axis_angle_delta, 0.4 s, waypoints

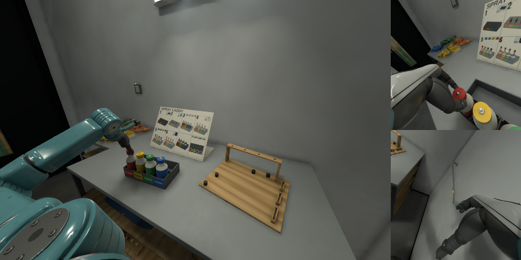R 333 -413 311, 0 0 -100, 100 0 0, 96, tips 15 -12 123, 21 106 124, 4 106 125. L 237 702 141, 30 4 -95, 13 -99 0, 17, tips 15 -23 124, 15 -66 125, 6 -44 65. Base. Head 55 21. Camera 179 76 450, 53 77 -35, 82 -57 0

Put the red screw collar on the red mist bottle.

right position: 0.0 0.0 0.0; thumb: 0.0 0.0 0.0; index: 0.0 0.0 0.0; middle: 0.0 0.0 0.0
left position: 0.0 0.0 -0.9; rotation: -0.65 -0.55 0.53 0.1; gripper: 0.1; thumb: 0.0 -1.0 -0.2; index: 0.1 1.1 -0.3; middle: 0.0 -0.1 -0.2
base: 0.0 0.0 0.0
head: -0.1 0.0
